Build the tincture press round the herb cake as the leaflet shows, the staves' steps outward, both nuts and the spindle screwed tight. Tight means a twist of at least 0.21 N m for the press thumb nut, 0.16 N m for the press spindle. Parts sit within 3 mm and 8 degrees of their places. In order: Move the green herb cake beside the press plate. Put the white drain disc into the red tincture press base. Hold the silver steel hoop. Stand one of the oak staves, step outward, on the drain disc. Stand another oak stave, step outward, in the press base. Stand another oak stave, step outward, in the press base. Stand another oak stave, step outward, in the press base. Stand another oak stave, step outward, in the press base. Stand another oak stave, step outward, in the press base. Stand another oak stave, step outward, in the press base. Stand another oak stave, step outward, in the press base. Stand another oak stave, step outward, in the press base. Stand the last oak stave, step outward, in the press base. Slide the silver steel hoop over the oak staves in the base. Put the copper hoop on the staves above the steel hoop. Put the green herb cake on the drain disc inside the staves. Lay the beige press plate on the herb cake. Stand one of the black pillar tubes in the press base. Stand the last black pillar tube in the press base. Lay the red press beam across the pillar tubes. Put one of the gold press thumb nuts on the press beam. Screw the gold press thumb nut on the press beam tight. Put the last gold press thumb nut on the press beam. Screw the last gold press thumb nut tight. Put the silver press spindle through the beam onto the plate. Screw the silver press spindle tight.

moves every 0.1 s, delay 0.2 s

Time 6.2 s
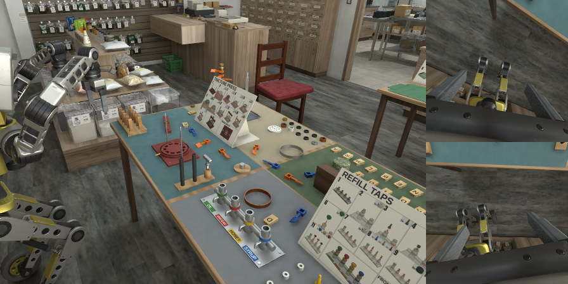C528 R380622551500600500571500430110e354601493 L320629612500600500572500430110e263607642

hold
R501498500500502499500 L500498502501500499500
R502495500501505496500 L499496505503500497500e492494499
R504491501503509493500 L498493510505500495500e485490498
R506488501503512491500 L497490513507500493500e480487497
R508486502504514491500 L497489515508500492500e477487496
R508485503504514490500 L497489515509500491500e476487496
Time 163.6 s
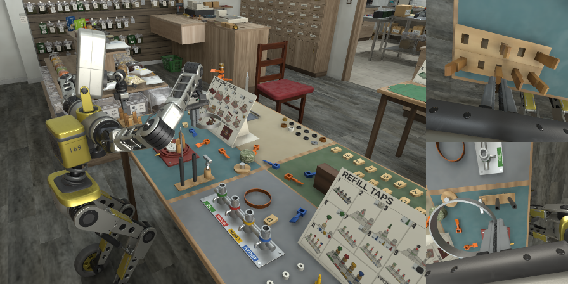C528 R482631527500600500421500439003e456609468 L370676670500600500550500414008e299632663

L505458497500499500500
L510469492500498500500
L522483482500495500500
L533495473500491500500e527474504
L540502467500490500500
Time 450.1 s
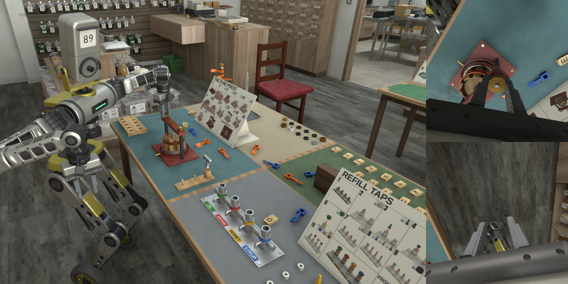C528 R396660455500600500418500443038e327627449 L439660615500600501561500580029e426624683

L501499499499554500500
L501499499500554500500
L501499499500554500500e500500501
L501499499499555500500
L501499499499555500500
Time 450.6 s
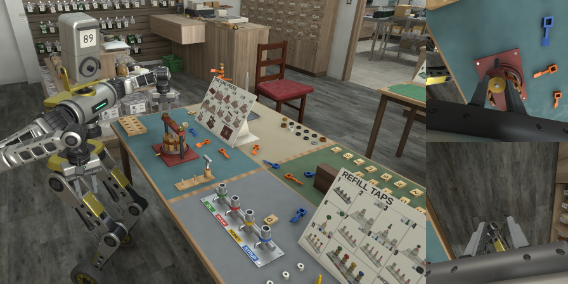C528 R396660455500600500418500443038e327626449 L439660615500600501600500494029e426625683

L501499500499554500500
L501499500500554500500
L501499500500554500500
L501500499500554500500e500500501
L501500499500555500500
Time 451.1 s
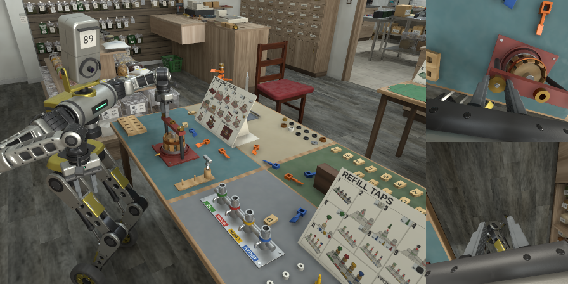C528 R396660455500600500418500443038e327627449 L439660615500600500550500413029e427627683

L501500499500555500500
L501500499500554500500
L501500499500554500500
L501500499500553500500
L500500499500543500500
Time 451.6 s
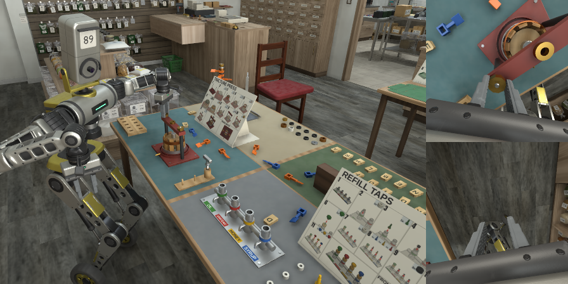C528 R396660455500600500418500443038e327627449 L439660615500600500456500410029e427628683

L500501499499530500500e499499501
L500501499499516500500
hold
hold
L500500499500501500500
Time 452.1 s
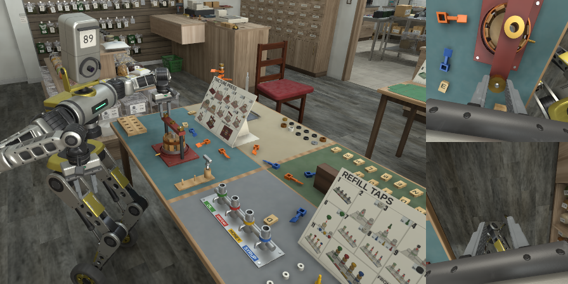C528 R396660455500600500418500443038e327627449 L439660615500600500415500447029e427628683

hold
hold
L500500499500500500515
L500500499500500500512
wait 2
L500500500500498500500
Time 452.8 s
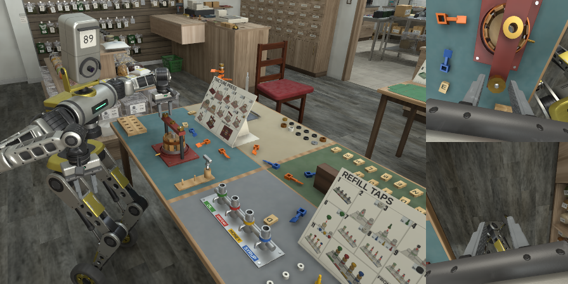C528 R396660455500600500418500443038e327627449 L439660615500600500415500448042e427628682

L500500500500488500500
L501500500500475500500
L500500500500462500500
L500500500500452500500
L499499500500448500500
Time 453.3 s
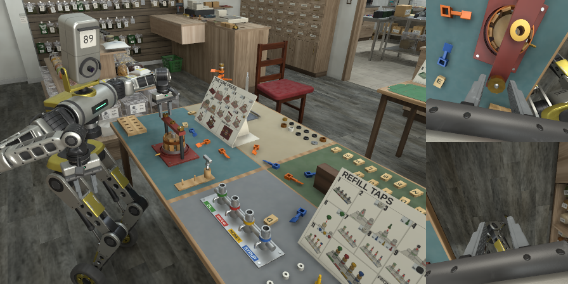C528 R396660455500600500418500443038e327627449 L439660615500600500425500434041e427628682

L500499500500446500500e498495502
L500500500500446500500
L500501501500446500500
L500501501500447500500
L500500500500447500500
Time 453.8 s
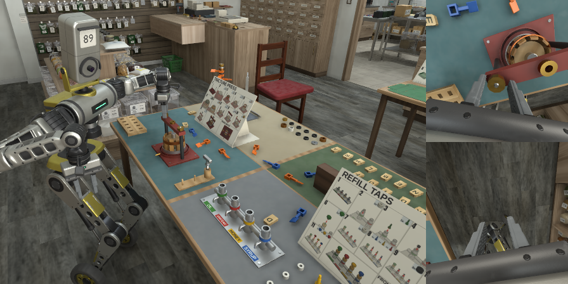C528 R396660455500600500418500443038e327626449 L439660615500600500509500400041e427627683

L501500500500446500500
L501500500500446500500e498495501
L501500500500446499500
L500500500500447499500
L500500500500447500500
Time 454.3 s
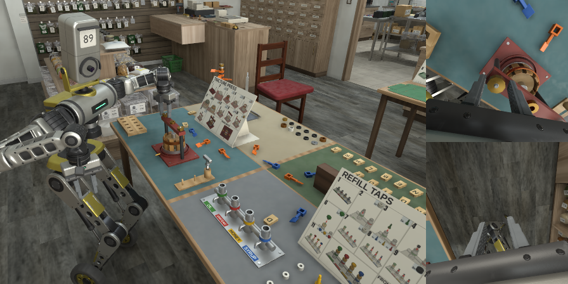C528 R396660455500600500418500443038e327627449 L439660615500600500588501452041e426626683

L500499500500446500500
L500499500500446500500
L500500500500446500500
L500500500500446500500e498494501
L500500499500447500500
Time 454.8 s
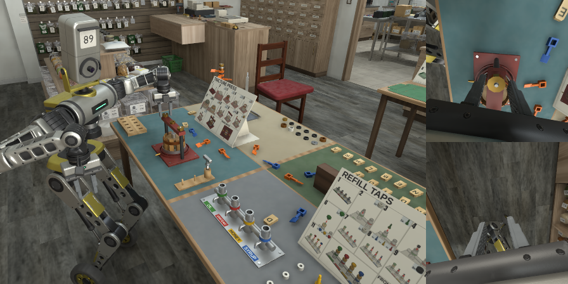C528 R396660455500600500418500443038e327627449 L439660615500600500589500546041e426625683

L500499499500447499500
L500499500500446500500
L500500500500446500500
L501500500500446500500
L500500499500447500500
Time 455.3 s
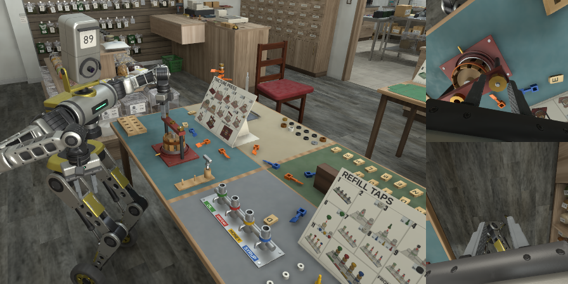C528 R396660455500600500418500443038e327627449 L439659615500600500511500599041e426623684

L500500499500447500500
L500500500500447500500e498495501
L500500501500448500500
L500500501500458500500
L500501500500471500500
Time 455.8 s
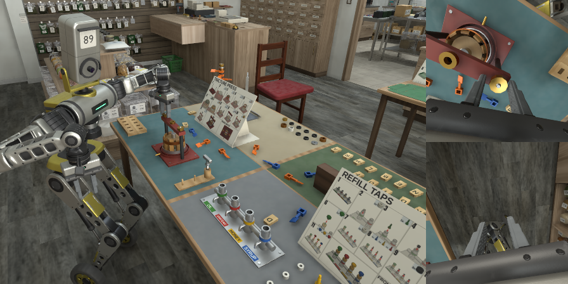C528 R396660455500600500418500443038e327627449 L439660615500600500424500565041e425622684

L500500500500485500500
hold
L500500500500499500500
hold
L500500500500500500460
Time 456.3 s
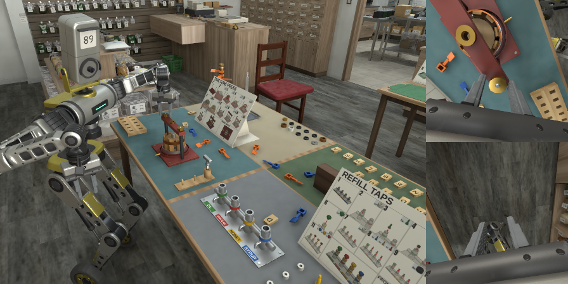C528 R396660455500600500418500443038e327627449 L439660615500600500403500524041e425621684

hold
hold
hold
L502500500500507500500
L502500500500518500500
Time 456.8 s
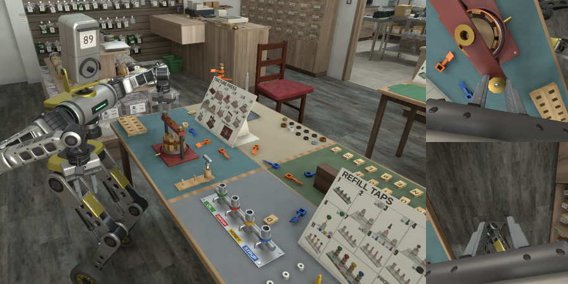C528 R395660455500600500418500443038e327627449 L439660615500600500403500523029e425621684

L502500500500532499500
L501500500500545500500
L501500500500552500500
L502500500500555500500e500500501
L502500500500556500500
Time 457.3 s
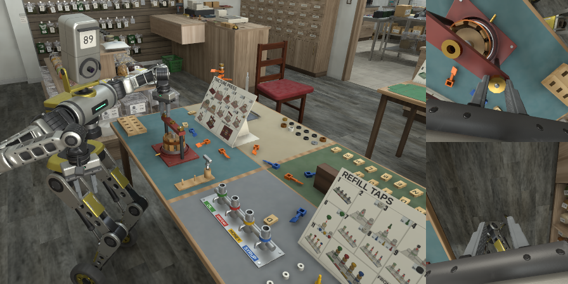C528 R395660455500600500418500443038e327627449 L439660615500600500421499562029e425622684

L502500500500555500500
L502500500500555500500
L501500500499555500500
L502500500499555500500
L502500500500555500500e500500500
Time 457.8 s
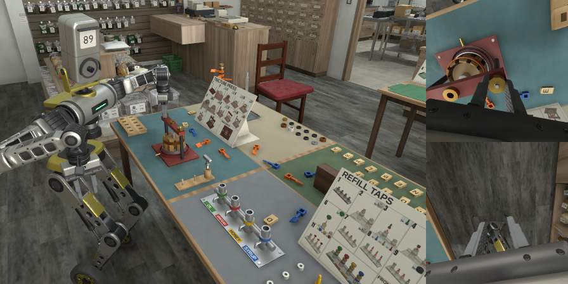C528 R395660455500600500418500443038e327627449 L439660615500600501509499600029e426623684

L502500499500556500500
L502500499499555500500
L502500499499549500500
L502499499500537500500
L502499499500523500500
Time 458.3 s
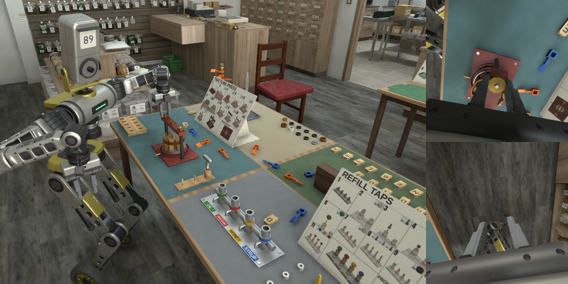C528 R395660455500600500418500443038e327627449 L439660616500600500588500547029e426624683

L502499499500511500500
hold
hold
L502499499499509500500
L502499499499519500500
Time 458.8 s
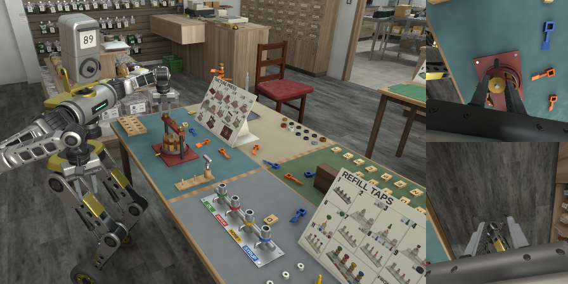C528 R395660455500600500418500443038e327627449 L439660616500600501599500511029e426625683

L502499499500524500500
L502499499500523500500e500498501
L502499499500514500500
L502499499500506500500
hold
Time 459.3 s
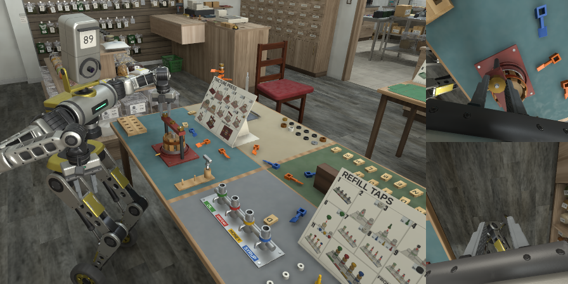C528 R396660455500600500418500443038e327627449 L439660616500600500598500481029e426625683

hold
L501499499500507500500
L501499499500512500500
L501499499500510500500
hold
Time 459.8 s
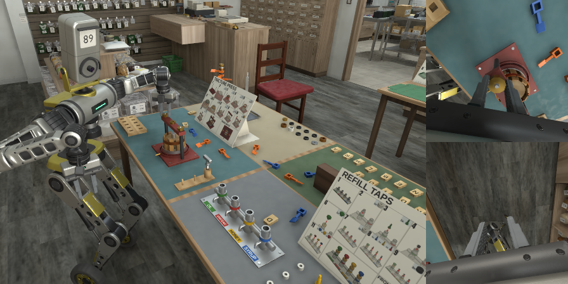C528 R395660455500600500418500443038e327627449 L439660616500600500596500473029e426625683

hold
L501499499500508500500
L501499499500513500500
L501499499500511500500
hold
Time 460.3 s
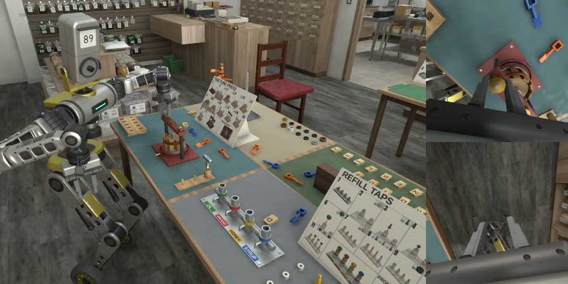C528 R396660455500600500418500443038e327627449 L439660616500600500593500462029e426625683

hold
L501499499500508500500
L501499499500513500500
L501499499500511500500
hold
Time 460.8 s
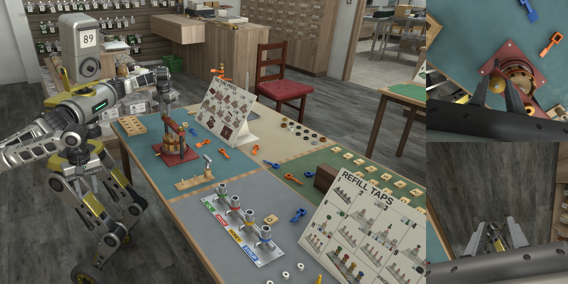C528 R396660455500600500418500443038e327627449 L439660616500600500587500451029e426626683

hold
L501499500500502500517
hold
hold
hold
